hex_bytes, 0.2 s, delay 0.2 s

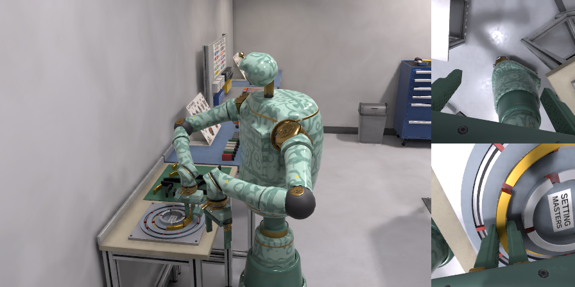R -135 906 1527, 0 100 -1, -97 0 26, 12. L -14 781 1178, 0 100 0, -52 0 86, 110. Base. Camera 1804, -1 35 94, 100 3 0

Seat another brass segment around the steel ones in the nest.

7F780684E800800800FF7800800800800800800000800800800
